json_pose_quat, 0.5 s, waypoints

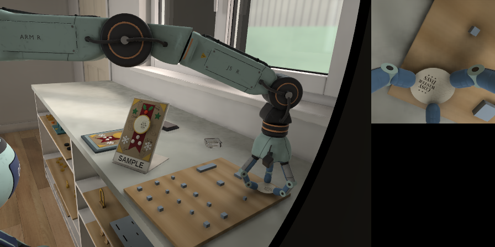R 574 -376 16, 0 0 -100, -5 100 0, 44, tips 0 -31 132, 26 15 132, -26 15 132. Base. Camera 60 -740 373, 55 78 -31, 83 -56 4
{"arm": {"position": [0.574, -0.376, 0.016], "rotation": [0.000, -0.026, 1.000, 0.001], "gripper": 0.044, "thumb": [0.000, -0.031, 0.132], "index": [0.026, 0.015, 0.132], "middle": [-0.026, 0.015, 0.132]}, "base": [0.000, 0.000, 0.000]}

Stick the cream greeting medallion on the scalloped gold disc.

{"arm": {"position": [0.574, -0.375, 0.032], "gripper": 0.029, "thumb": [0.000, -0.029, 0.131], "index": [0.023, 0.014, 0.132], "middle": [-0.024, 0.014, 0.132]}}
